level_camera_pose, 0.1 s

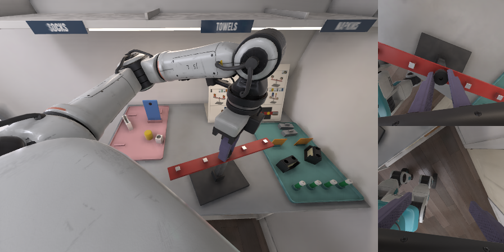R 337 251 -78, -11 99 -13, 80 0 -60, 128. L 110 318 208, 2 100 -1, 66 0 75, 29. Base. Head 38 45. Camera 1360, 0 71 71, 100 0 0
R584563230489599487580500440128 L528580302502600499566500575029 B500500500 E500500

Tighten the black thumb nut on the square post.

L528580302501600499587500549024
